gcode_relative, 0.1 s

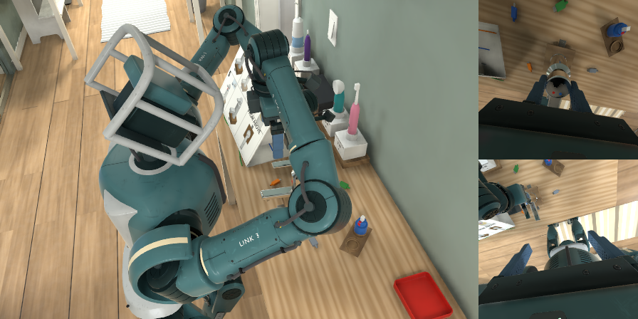R 288 10 441, 0 0 -100, 0 -100 0, 110. L 394 144 188, 0 0 -100, 6 -100 0, 44. Base. Camera 163 -657 1062, 5 70 -71, 98 -16 -9

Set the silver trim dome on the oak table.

T2 G91 G1 X0.0 Y-0.3 Z4.9 A0.0 B0.0 C0.0 S34.1
